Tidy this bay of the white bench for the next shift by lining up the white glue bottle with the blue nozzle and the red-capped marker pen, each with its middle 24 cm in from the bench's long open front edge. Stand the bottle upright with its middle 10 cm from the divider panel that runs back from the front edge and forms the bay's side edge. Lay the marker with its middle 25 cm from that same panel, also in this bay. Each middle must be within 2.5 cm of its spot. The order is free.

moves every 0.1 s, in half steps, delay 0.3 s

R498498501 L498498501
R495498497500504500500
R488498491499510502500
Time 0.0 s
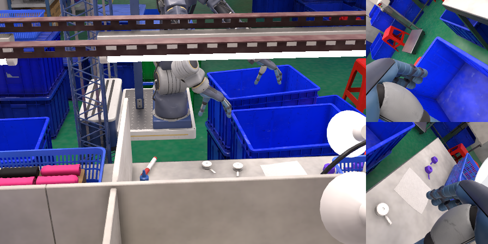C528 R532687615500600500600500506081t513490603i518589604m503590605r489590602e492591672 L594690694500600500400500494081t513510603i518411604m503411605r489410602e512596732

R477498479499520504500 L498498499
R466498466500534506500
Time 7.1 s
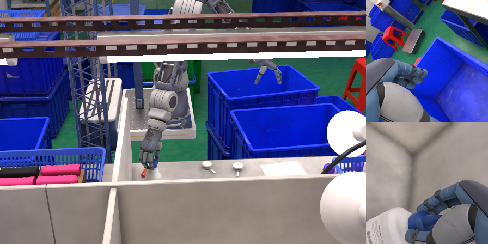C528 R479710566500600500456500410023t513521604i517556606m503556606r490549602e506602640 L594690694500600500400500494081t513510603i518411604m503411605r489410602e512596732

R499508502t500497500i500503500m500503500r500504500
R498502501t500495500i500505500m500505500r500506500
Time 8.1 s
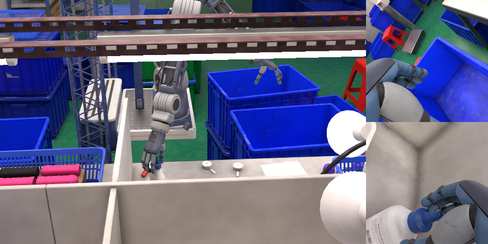C528 R481715571500600500456500410051t512508605i518571606m503571606r489570602e506602640 L594690694500600500400500494081t513510603i518411604m503411605r489410602e512596732

R490466528500524500500t500505500i500496500m500495500
R489474541500534500500t500501500i500499500m500499500
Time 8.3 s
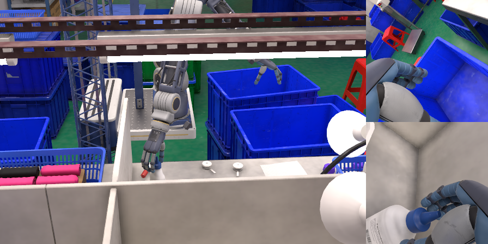C528 R481714572500600500454500411051t512508605i518571606m503571606r489571602e507602641 L594690694500600500400500494081t513510603i518411604m503411605r489410602e512596732

R486484550500546500500t501507499i500496499m500498499
R484494558500554500500t500503499i500497499m500498499
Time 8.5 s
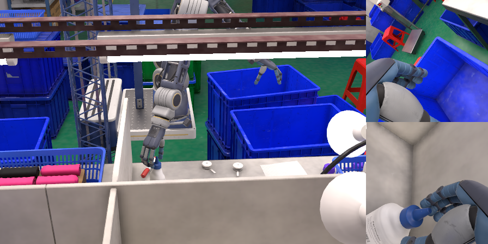C528 R480711573500600500450500414044t512511605i518568606m503568606r489567602e511602644 L594690694500600500400500494081t513510603i518411604m503411605r489410602e512596732

R480506565500558500500t501510498i500493499m500496499
R479524569499562502500t500498500i500501500m500500501e626604494
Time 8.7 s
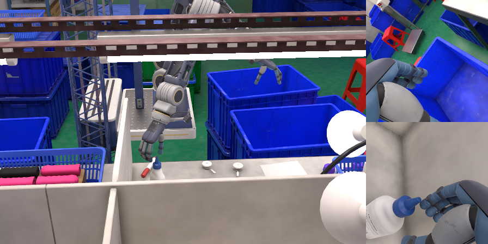C528 R479708579501600500436501423041t512513605i518567606m503566606r489566602e521603648 L594690694500600500400500494081t513510603i518411604m503411605r489410602e512596732

R481544571499564502500t500496501i500502501m500501501e610618482
R481562571500564500500
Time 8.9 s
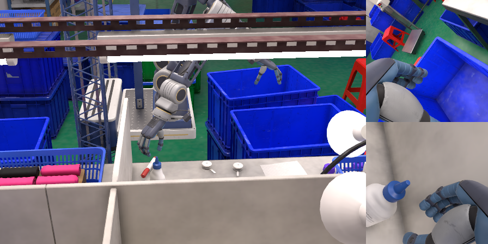C528 R478708584501600500425501434036t513516604i518564605m503565605r489565602e536610651 L594690694500600500400500494081t513510603i518411604m503411605r489410602e512596732

R480578573502564501500i500501500
R481584571502562501500
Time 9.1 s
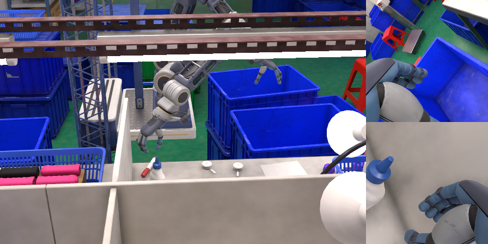C528 R476712593500600499409500459033t513518604i518563605m503564605r489565602e549620650 L594690694500600500400500494081t513510603i518411604m503411605r489410602e512596732

R482584568500558500500
R482572557501550498500
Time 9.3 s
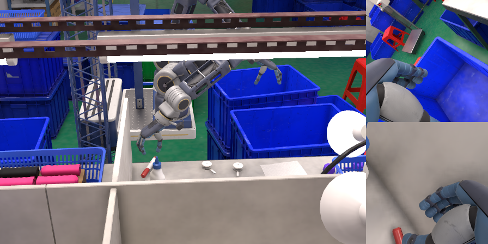C528 R474717599500600499403500476037t513515604i518565606m503565606r489565602e558632648 L594690694500600500400500494081t513510603i518411604m503411605r489410602e512596732

R484554543502538499500
R488534528502524501500
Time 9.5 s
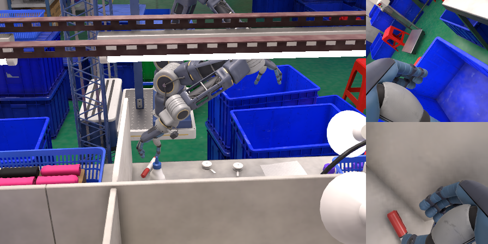C528 R472729609500600499400500506038t513514605i518565605m503565606r489565602e563644643 L594690694500600500400500494081t513510603i518411604m503411605r489410602e512596732

R494518513500510500500
R497506505500504500500
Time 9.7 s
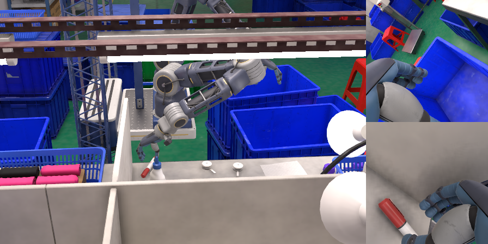C528 R471735613500600499402500520038t513514605i518565605m503565606r489565602e564652638 L594690694500600500400500494081t513510603i518411604m503411605r489410602e512596732

hold
hold
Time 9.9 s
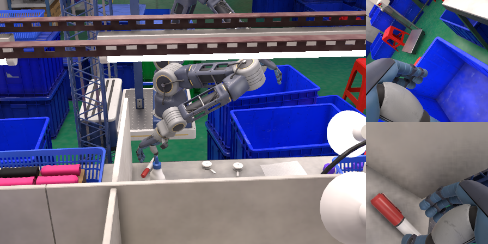C528 R469739617500600500405500530038t513514605i518565605m503565606r489565602e564657635 L594690694500600500400500494081t513510603i518411604m503411605r489410602e512596732

hold
hold
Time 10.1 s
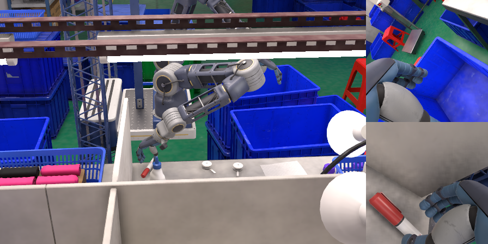C528 R469740617500600500405500532038t513514605i518565605m503565606r489565602e563657634 L594690694500600500400500494081t513510603i518411604m503411605r489410602e512596732

R500498500
R501498498
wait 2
R498500501
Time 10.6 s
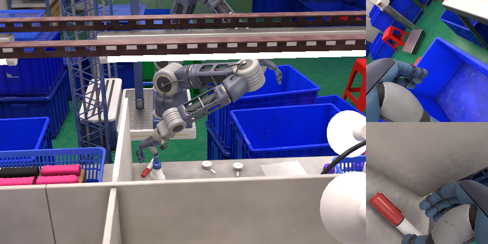C528 R469740617500600500405500531038t513514605i518565605m503565606r489565602e564657634 L594690694500600500400500494081t513510603i518411604m503411605r489410602e512596732

hold
R498502499
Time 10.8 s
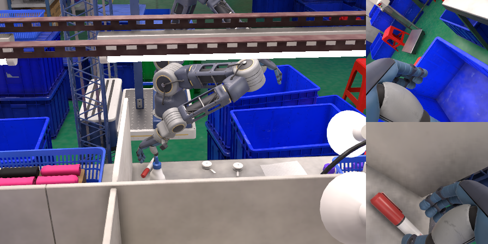C528 R469740617500600500405500531038t513514605i518565605m503565606r489565602e564657634 L594690694500600500400500494081t513510603i518411604m503411605r489410602e512596732

R499508498500502500500
R499516498500504500500
R499524498499504498500
R499526498
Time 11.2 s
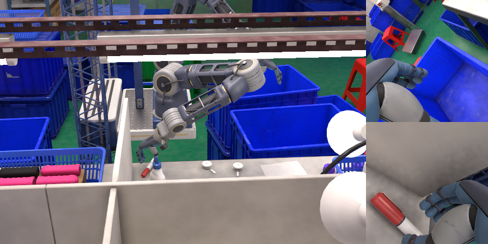C528 R469740617500600500405500531038t513514605i518565605m503565606r489565602e564658634 L594690694500600500400500494081t513510603i518411604m503411605r489410602e512596732

R498520499500502500500
R498512499
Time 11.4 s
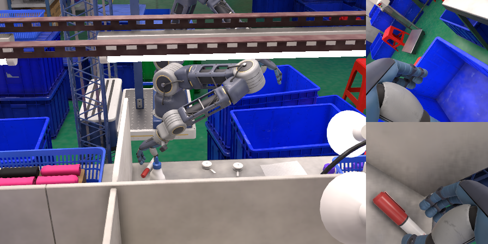C528 R469742616500600500406499533038t513514605i518565605m503565606r489565602e564659633 L594690694500600500400500494081t513510603i518411604m503411605r489410602e512596732

hold
hold
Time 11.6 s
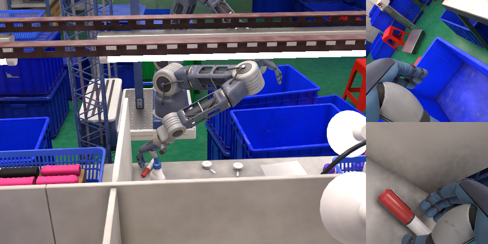C528 R469745616501600500406501534038t513514605i518565605m503565606r489565602e563660631 L594690694500600500400500494081t513510603i518411604m503411605r489410602e512596732

Rt500505500i500495500m500494500r500495500
hold
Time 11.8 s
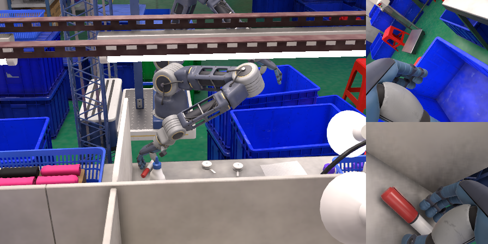C528 R469747616500600500406500534038t513514605i518565605m503565606r489565602e563662631 L594690694500600500400500494081t513510603i518411604m503411605r489410602e512596732

Rt500505500i500495500m500494499r500495500
Rt500504500i500495500m500494500r500495500
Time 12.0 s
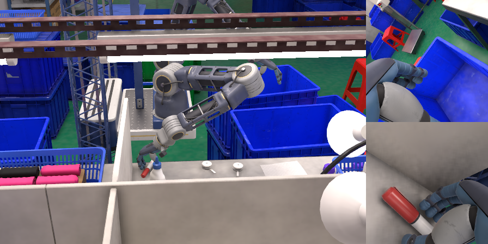C528 R469747616500600500406500534038t513514605i518565605m503564606r489565602e563662631 L594690694500600500400500494081t513510603i518411604m503411605r489410602e512596732

Rt500504500i500496500m500495500r500495500
Rt500504500i500495500m500495500r500495500
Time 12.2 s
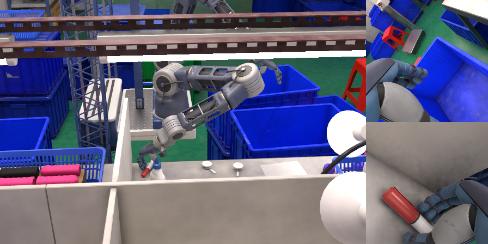C528 R469747616500600500406500534031t513517605i518561605m503560606r489562602e563662631 L594690694500600500400500494081t513510603i518411604m503411605r489410602e512596732

Rt500505500i500495500m500494500r500495500
Rt500505500i500495500m500494500r500495500
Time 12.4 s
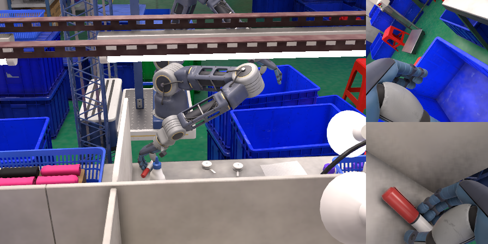C528 R469747616500600500406500534026t513520605i518559605m503557605r489559602e563662631 L594690694500600500400500494081t513510603i518411604m503411605r489410602e512596732

Rt500505500i500495500r500495500
Rt499500500i500495500m500500499r500495500
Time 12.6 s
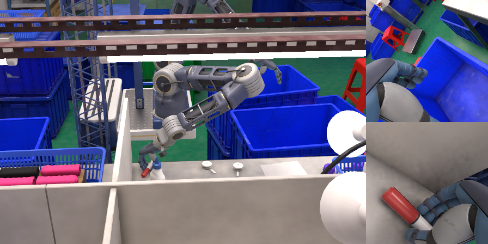C528 R469747616500600500406500534021t513522605i518556605m503554605r489556602e563662631 L594690694500600500400500494081t513510603i518411604m503411605r489410602e512596732

R499500502t500506498i500498499m500497498r500494500
Rt500512496i499497498m500496498e503508503
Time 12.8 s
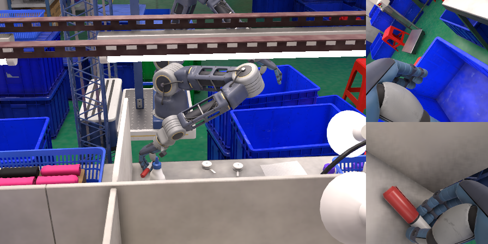C528 R469747616500600500406500534015t513524605i518552605m503551606r489552602e563662631 L594690694500600500400500494081t513510603i518411604m503411605r489410602e512596732

Rt501517494i499495497m500495498r500498499
R498492499t500515495i500493497r500498499
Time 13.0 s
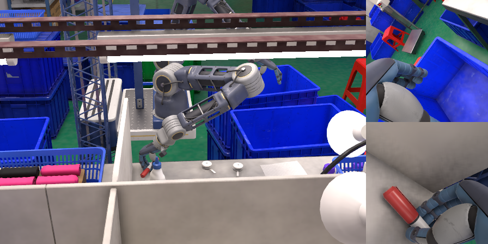C528 R469747616500600500406500534015t513523605i518550606m503551606r489549602e563662631 L594690694500600500400500494081t513510603i518411604m503411605r489410602e512596732

R498482499
R500470500
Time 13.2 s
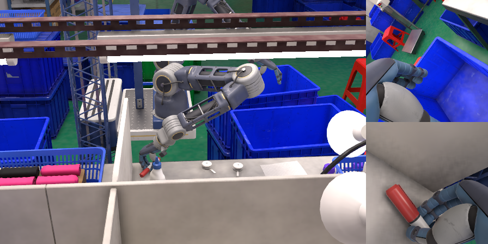C528 R469747616500600500406500534013t514525604i517551605m503550605r489548603e563662631 L594690694500600500400500494081t513510603i518411604m503411605r489410602e512596732

R500462500
R498466501
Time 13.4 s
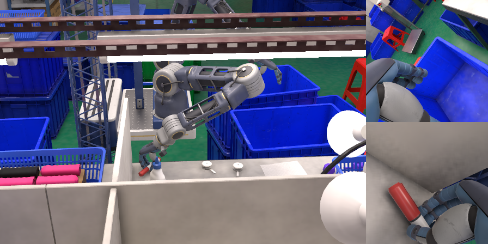C528 R469746616500600500406500534012t514526604i517552605m503550605r489548602e563662631 L594690694500600500400500494081t513510603i518411604m503411605r489410602e512596732

R498478501
R498490501
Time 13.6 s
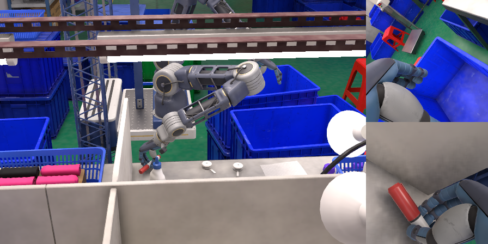C528 R470742616500600500406500534012t514526604i518551605m503550605r489548602e563661633 L594690694500600500400500494081t513510603i518411604m503411605r489410602e512596732

R498496501
hold
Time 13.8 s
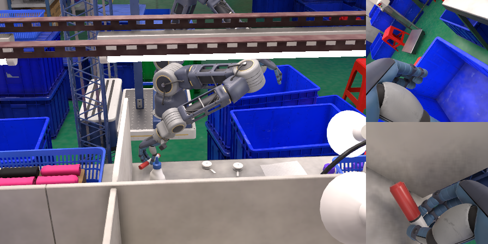C528 R469739616500600500406500534012t514526604i518551605m503550605r489547602e564658634 L594690694500600500400500494081t513510603i518411604m503411605r489410602e512596732

hold
R506498493500496500500
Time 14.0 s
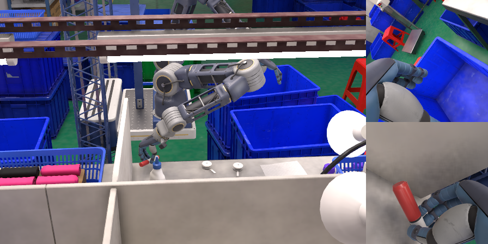C528 R469738616500600500406500534012t513526604i518551605m503550605r489546602e564658635 L594690694500600500400500494081t513510603i518411604m503411605r489410602e512596732

R517498484500492500500
R533498470500484500500
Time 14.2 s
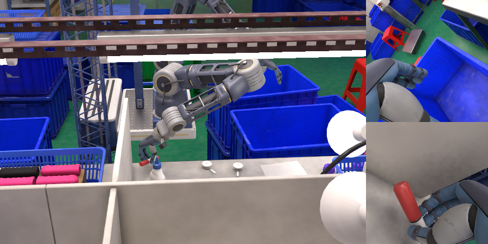C528 R469738616500600500406500534012t513527604i518551605m503550605r489546602e564658635 L594690694500600500400500494081t513510603i518411604m503411605r489410602e512596732

R547498455500476500500
R561500442500470500500
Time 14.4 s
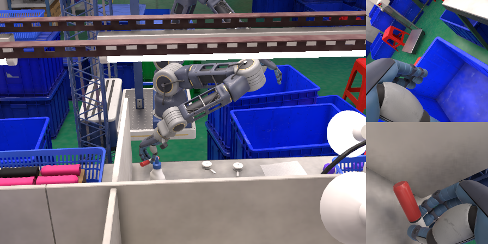C528 R471738615500600500405500532012t513527604i518551605m503550605r489546602e564658635 L594690694500600500400500494081t513510603i518411604m503411605r489410602e512596732

R572502432500464500500
R577502428500462500500e522510543
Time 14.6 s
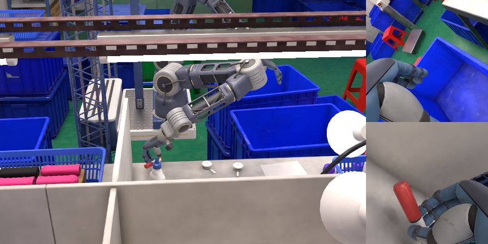C528 R474738612500600500404500528012t513527604i518551605m503550605r489546602e566658638 L594690694500600500400500494081t513510603i518411604m503411605r489410602e512596732

R579504424499462498500e516512533
R578504426499462498500e510508523
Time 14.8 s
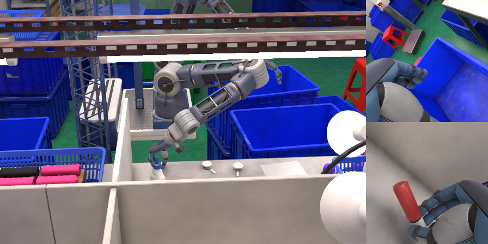C528 R482738604500600500401500513012t513527604i518551605m503550605r489546602e569659643 L594690694500600500400500494081t513510603i518411604m503411605r489410602e512596732

R576504425500462500500
R575508429500462500500
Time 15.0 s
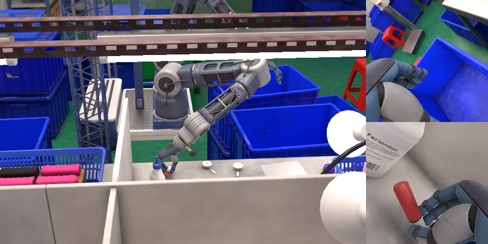C528 R491739596500600500400500499012t513527604i518551605m503550605r489546602e571660648 L594690694500600500400500494081t513510603i518411604m503411605r489410602e512596732

R572516432498464499500
R561520444498470499500
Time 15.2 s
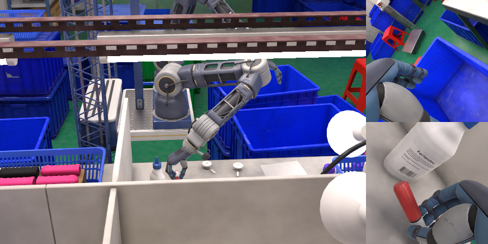C528 R500739587500600500401500484012t513527604i518551605m503550605r489546602e573661651 L594690694500600500400500494081t513510603i518411604m503411605r489410602e512597732

R547520457501476498500
R531518471501484498500
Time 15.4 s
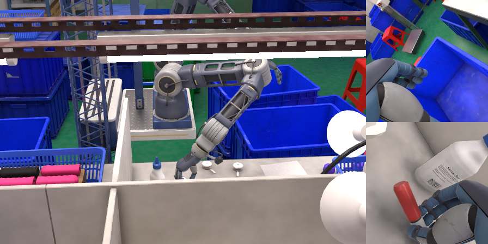C528 R506740581500600500404500474012t513527604i518551605m503550605r489546602e573662652 L594690694500600500400500494081t513510603i518411604m503411605r489410602e512596732

R517516484498492499500t500509497i499494498r500499500
R506514493t500503499i500498499m500499499
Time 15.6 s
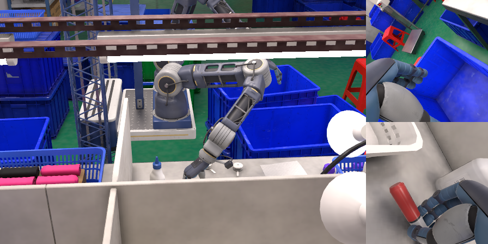C528 R513743575500600500407500462012t513526604i518551605m503550605r489546602e574663652 L594690694500600500400500494081t513510603i518411604m503411605r489410602e512596732

R501508498t500497500i500502500m500502500r500501500
Rt501496501i501505501m500504501r500504500
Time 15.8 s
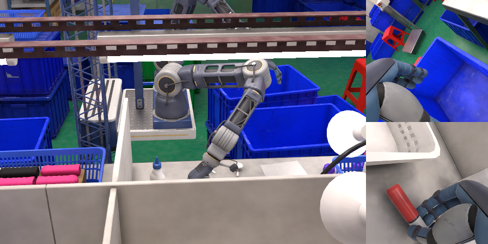C528 R518745571500600500410500456011t513527604i518551605m503550605r489546602e573664650 L594690694500600500400500494081t513510603i518411604m503411605r489410602e512596732

R500508500t501495501i501506501m500506501r500506500
Rt500489500i500513500m500513500r499518500
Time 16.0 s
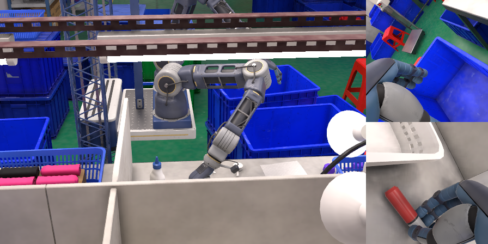C528 R518746570500600500411500455011t512527604i518550604m503549604r489546602e573665650 L594690694500600500400500494081t513510603i518411604m503411605r489410602e512596732

Rt500491500i499509500r500516500
Rt500495500r501510500
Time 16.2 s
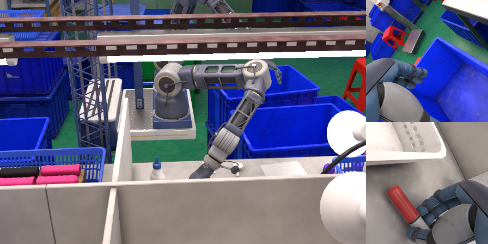C528 R518747570500600500411500455017t513524604i518554605m503552605r489548602e573665650 L594690694500600500400500494081t513510603i518411604m503411605r489410602e512596732

Rm501502500
hold
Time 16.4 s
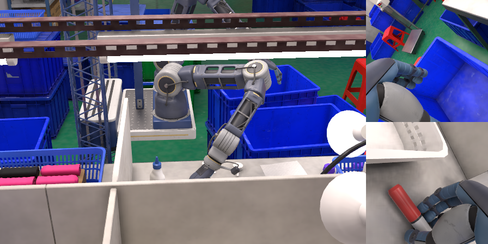C528 R518747570500600500411500455030t513518604i518561605m503559605r489558602e573666650 L594690694500600500400500494081t513510603i518411604m503411605r489410602e512597732

R498496501
hold
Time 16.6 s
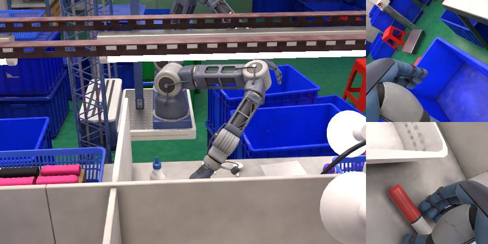C528 R518747570500600500411500455036t513515604i518563605m503563605r489564602e573666650 L594690694500600500400500494081t513510603i518411604m503411605r489410602e512596732

hold
hold
Re497488495
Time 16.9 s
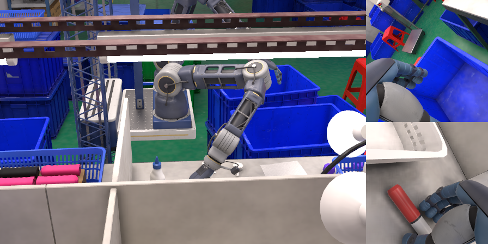C528 R518747570500600500411500455036t513515604i518563605m504564605r490564602e573665650 L594690694500600500400500494081t513510603i518411604m503411605r489410602e512596732

Re487464486
Re479450480
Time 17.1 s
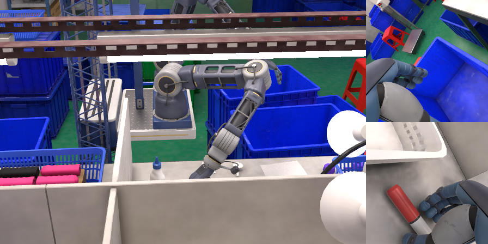C528 R518747570500600500411500455036t513515604i518563605m504563605r490564602e573665650 L594690694500600500400500494081t513510603i518411604m503411605r489410602e512596732

Re477452479
Re477454479
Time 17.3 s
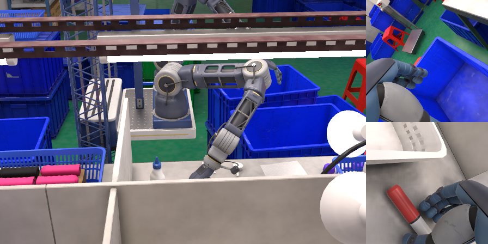C528 R518747570500600500411500455036t513515604i518563605m504563605r490564602e573664650 L594690694500600500400500494081t513510603i518411604m503411605r489410602e512596732

Re477460479
Re476464481
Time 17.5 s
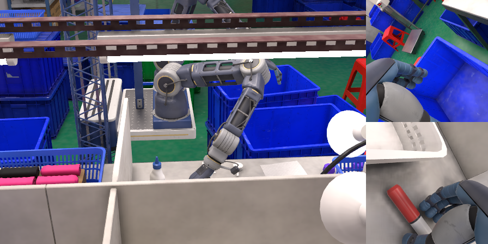C528 R518747570500600500411500455036t513515604i518563605m504563605r490564602e571659647 L593691694500600500400500494081t513510603i518411604m503411605r489410602e512596732

Re476468481
Re476470483
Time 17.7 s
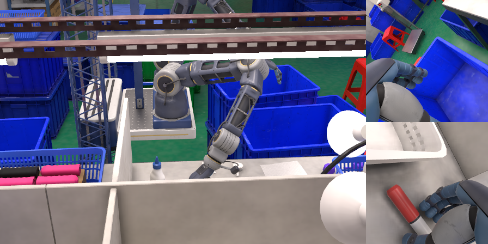C528 R518747570500600500411500455036t513515604i518563605m504563605r490564602e568654645 L594690694500600500400500494081t513510603i518411604m503411605r489410602e512596732

R500494500e479472486
R499486502e485476496
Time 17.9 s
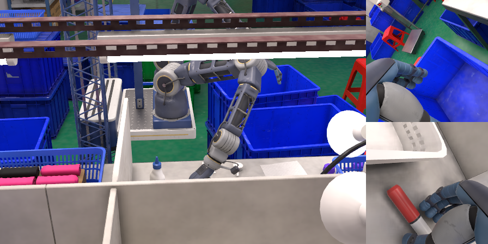C528 R518747570500600500411500455036t513515604i518563605m504563605r490564602e566650643 L594690694500600500400500494081t513510603i518411604m503411605r489410602e512596732

R502472507
R510454517
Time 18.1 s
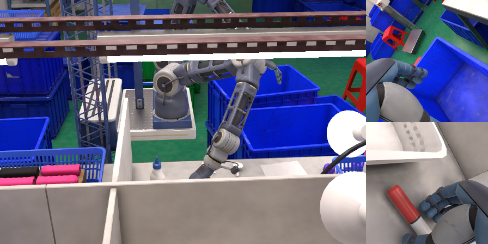C528 R518747570500600500411500455036t513515604i518563605m504563605r490564602e563646641 L594690694500600500400500494081t513510603i518411604m503411605r489410602e512596732

R523434531
R538418550
